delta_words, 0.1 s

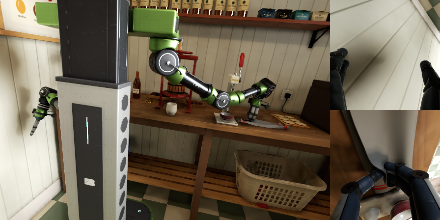R 592 329 1047, -22 96 -20, -17 -24 -96, 0, tips 0 -8 145, 12 7 145, -12 7 145. L -803 485 1018, -58 79 21, 33 46 -82, 126, tips 0 75 145, 12 -74 147, -12 -74 147. Camera 1263, 3 29 96, 100 -10 0

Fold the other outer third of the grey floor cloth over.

R up 2 away 2 tipaway 1 cw 1t500501499i500498499m500498499 L right 0
